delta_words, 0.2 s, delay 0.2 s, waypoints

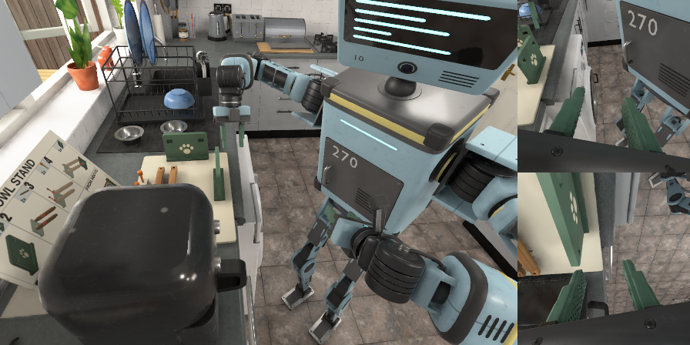R -58 511 735, 7 91 -41, 95 6 30, 45. L 213 465 406, -8 42 90, 96 27 -4, 45. Base. Camera 708, 3 65 76, 100 -5 0

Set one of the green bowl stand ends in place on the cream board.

R left 9 down 9 away 14 cw 9 tipright 4 L down 1 near 1 cw 1 B500500500
